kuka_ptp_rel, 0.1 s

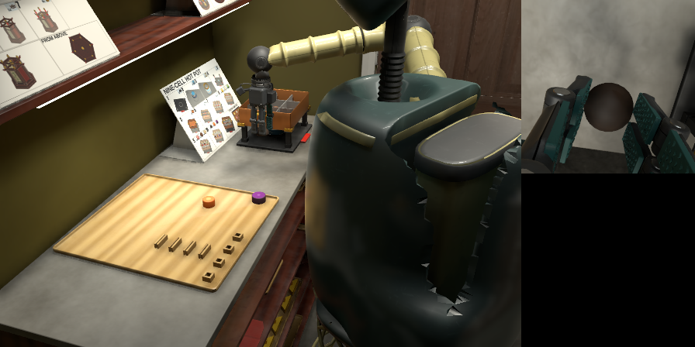R joints 111 53 68 107 -79 -81 31, 719 -263 153, 0 1 -100, 36 -93 -1, 42. Torso joints 655. Base. Camera -477 794 828, 66 -58 -47, -67 -74 -3

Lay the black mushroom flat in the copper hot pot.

PTP_REL {A1 0.65, A2 0.90, A3 0.02, A4 -1.79, A5 0.60, A6 -1.17, A7 -3.30}
GRIP(40.3)
